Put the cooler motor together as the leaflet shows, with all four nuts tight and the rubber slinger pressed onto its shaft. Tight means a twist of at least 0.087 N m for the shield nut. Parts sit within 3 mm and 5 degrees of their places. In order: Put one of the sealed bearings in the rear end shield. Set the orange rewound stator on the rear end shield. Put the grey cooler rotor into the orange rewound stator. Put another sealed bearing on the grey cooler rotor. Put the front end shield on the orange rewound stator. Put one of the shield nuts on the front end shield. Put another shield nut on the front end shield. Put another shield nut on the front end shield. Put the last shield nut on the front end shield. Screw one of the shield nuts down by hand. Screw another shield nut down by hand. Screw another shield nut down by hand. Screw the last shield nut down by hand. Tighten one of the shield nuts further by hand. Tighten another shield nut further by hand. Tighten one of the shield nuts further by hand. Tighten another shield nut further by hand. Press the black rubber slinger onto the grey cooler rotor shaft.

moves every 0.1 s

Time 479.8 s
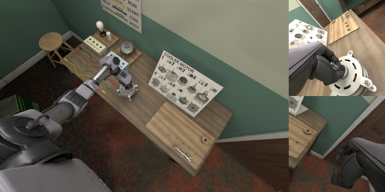C569 R600685189499600500575501566008t515530609i522563609m505543574r489540566l473538559e551603104 L472709351504600497409504542010t517466624i522437625m505444625r489460564l473462558e426634294 E540569

Lm500503501r500500503
Lm500505500l500500501
L498507496499500500500t500491498i500505498m500503498
Lt501481494i499510497m500507496r500500497l500500498
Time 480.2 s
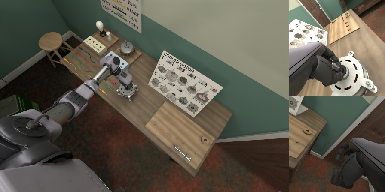C569 R600685189499600500575501566008t515530609i522563609m505543574r489540566l473538559e550603104 L472709351503600497409504542008t515466623i522437625m505447624r489460566l473462559e426634293 E540569

Lt503472489i499515495m500511494
L498505497r500500497
L499502496t501503501i500499500m500496502r500500502l500500502
L501499495t501494498i499506498m500496502r500500501l500500501
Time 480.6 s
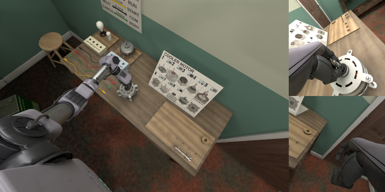C569 R600685188499600500575501566008t515530609i522563609m505543574r489540566l473538559e551603104 L472709351504600497409505542000t515459622i522437625m505453622r489460564l473462558e426634294 E540569

L501498495t502486494i499513496m500501500r500499498l500499498
L499497497t504477490i499513496m500508496r500500497l500500497
Lr500500497
Lt504483492i499511496r500500497l500500498
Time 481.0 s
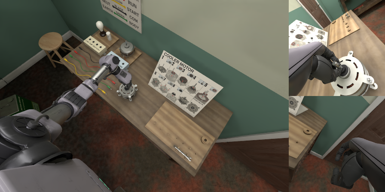C569 R600685188499600500575501566008t515530609i522563609m505543574r489540566l473538559e551603104 L472707351503600497409504542000t514456621i522441624m505454621r489460561l473462556e425634293 E540569

Ll500500498
Lr500499497l500500498
Lr500499497l500499498
Lt503482492i499513496m500505498l500499498
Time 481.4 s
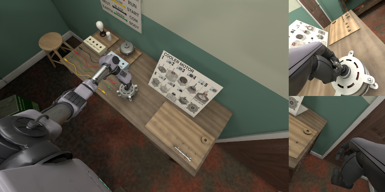C569 R600685189499600500575501566008t515530609i522563609m505543574r489540566l473538559e551603104 L472707351504600498409504542000t515456621i522441624m505456620r488459557l473461553e425634293 E540569

Lr500499498l500499498
Lr500499499l500499498
Li499513495r500498499
Ll500499499
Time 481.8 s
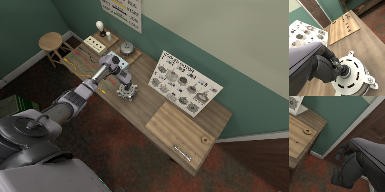C569 R600685189499600500575501566008t515530609i522563609m505543574r489540566l473538559e551603104 L472707351504600497409504542000t515456622i521441625m505457621r488457556l472460551e425634293 E540569

hold
hold
Lt503485493i499511496m500501499r500501501l500500501
Lt501499498i500501498m500489502r500502504l500501504
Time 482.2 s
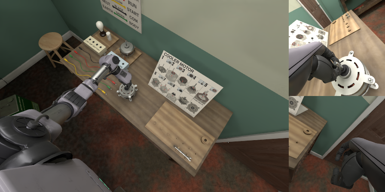C569 R600685189499600500575501566008t515530609i522563610m505543574r489540566l473538559e551603104 L472707351504600497409504542000t515456622i521441625m505456621r488457556l472460551e425634294 E540569

Lt500516502i501491500m500477504r500501507l501503506
Lt500522503i501487501m500473505r500502509l500501505
Lt500522503i501486501l500501505
Lm500491501
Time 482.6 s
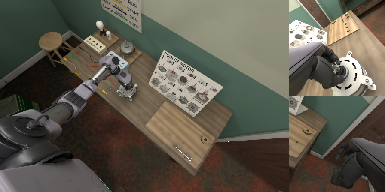C569 R600684188499600500575501566008t515530609i522563609m505543574r489540566l473538559e551603104 L471708350503600497409504542033t515477624i523428625m505429626r489460565l473462558e425634293 E540569

Lt500504500i500498500
hold
Li500501500
Li500501500
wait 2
L500501498502500502500
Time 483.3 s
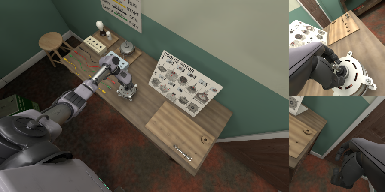C569 R600685188499600500575501566008t515530609i522563609m505543574r489540566l473538559e551603104 L471708350503600497409504542036t515479624i523428625m505428626r489460566l473462559e425634293 E540569

L500502496503500503500
L500502496503500502500
L500502499
hold
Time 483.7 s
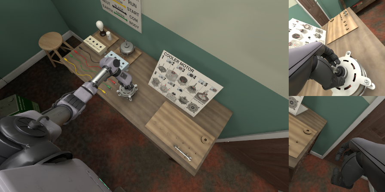C569 R600685188499600500575501566008t515530609i522563610m505543574r489540566l473538559e551603104 L471708349500600500409500542036t515479624i523428625m505428626r489460566l473462559e424635291 E540569

hold
hold
Lt500497500i500503500m500504500
Lt500496500i500505500m500506500
Lt500496500
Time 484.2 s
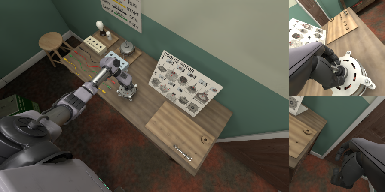C569 R600685188499600500575501566008t515530609i522563609m505543574r489540566l473538559e551603104 L471708349500600500409500542030t515476624i522430625m505431626r489460566l473462559e424635291 E540569

Lt500496500i500505500m500506500
Lt500497500i500505500m500506500
Lt500497500i500505500m500506500
Lt500497500i500505500m500506499
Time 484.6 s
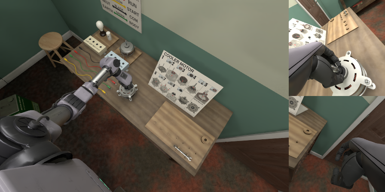C569 R600685188499600500575501566008t515530609i522563609m505543574r489540566l473538559e551603104 L472708349501600500409500542021t515473624i522437625m505437626r489460566l473462559e424635291 E540569

L499500500t500496500i500505500m500501499
Lt500496500i500505500
Lt500501500
Lt500496499i500503499m500505499
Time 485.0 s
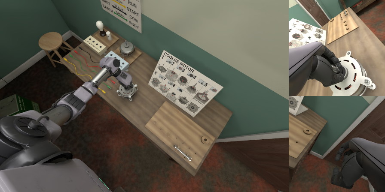C569 R600685188499600500575501566008t515530609i522563609m505543574r489540566l473538559e551603104 L472708349501600500409500542018t515471624i522439626m505437626r489460566l473462559e424635291 E540569

Lt501490497i500506497m500508497r500500497l500500498
Lt501485496i499508497m500510497
Lt501486496r500500497l500500497
Lr500500497
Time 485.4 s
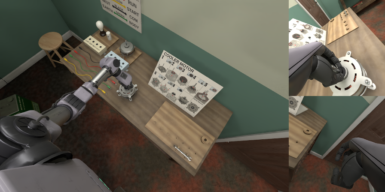C569 R600684188499600500575501566008t515530609i522563609m505543574r489540566l473538559e551603104 L472708349501600500409501542016t515470624i522440626m505438626r489460562l473462557e424635291 E540569

Lm500509496l500500498
L499500500500500501500r500500497l500500498
Lr500499497l500500498
hold
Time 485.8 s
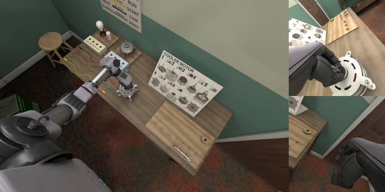C569 R600684188499600500575501566008t515530609i522563609m505543574r489540566l473538559e550603104 L472708349500600500409500542016t515470624i522440626m505437626r488459559l473462554e424635291 E540569

Lr500499497l500499498
L499498500
L499497500
Lr500499499l500499498
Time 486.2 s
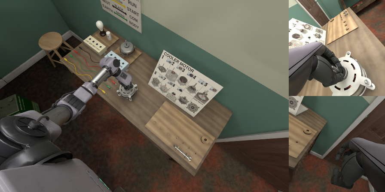C569 R600684188499600500575501566008t515530609i522563609m505543574r489540566l473538559e551603104 L471708349500600500409500542016t515470624i522439626m505437626r488458556l473461553e423635291 E540569

hold
hold
L500499501
L500501501t501490497i500504498m500507497l500499500
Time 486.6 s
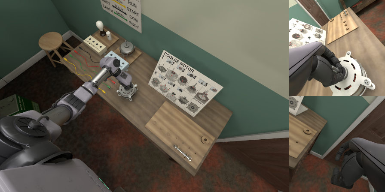C569 R600684188499600500575501566008t515530609i522563609m505543574r489540566l473538559e551603104 L471708349500600500409500542015t515470624i521442625m505437626r488457556l472460551e423635291 E540569

Lt500497499i500501499m500502499l500499500
Lt500501500i500499500m500499500l500501500
Li500499500l500501500
Lt500501500i500499500m500499500
Lt500501500i500499500m500498500
Lt500503500i500497500m500497500
Lt500507500i501490500m500493499r500501503l500501503
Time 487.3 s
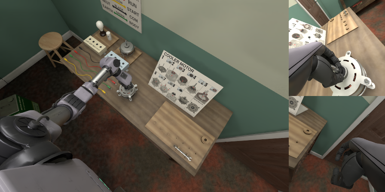C569 R600685188499600500575501566008t515530609i522563609m505543574r489540566l473538559e551603104 L471708349500600500409500542020t515472624i522439625m505434626r488457556l472461551e424635291 E540569

Lt500508500i501486500m500493499r500502506l500501504
Lt500505500i501491500r500502508l500502505
Li500497500l500501505
Lr500500504l500500504
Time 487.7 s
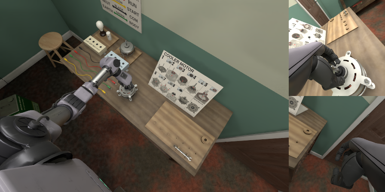C569 R600685188499600500575501566008t515530609i522563609m505543574r489540566l473538559e551603104 L471708349500600500409500542036t515479624i523427625m505428625r489460563l473463556e424635291 E540569

L500499500r500500502
L500495500
L499490500r500500501l500500501
L500483500
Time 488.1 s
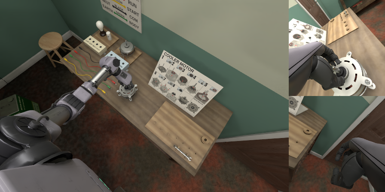C569 R600685188499600500575501566008t515530609i522563609m505543574r489540566l473538559e551603104 L471706349500600501409500542036t515479624i523428625m505428625r489460565l473462559e422635291 E540569

L500477499
L500474499
L499475501499498500500t500502500i500498500m500498500
L494482505499487500500t500506500i501494500m500494500
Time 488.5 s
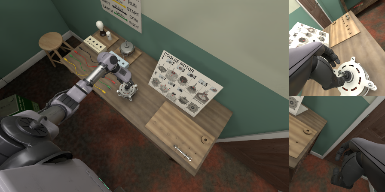C569 R600685188499600500575501566008t515530609i522563609m505543574r489540566l473538559e551603104 L471696349500600500409500541037t515479624i523427625m505427625r489460566l473462559e416633291 E540569

L489488510500475500500t500509500i501491500m500491500
L480489517500463500500t500511500i501489500m500489500
L475486523500457499500
L473484525501455499500
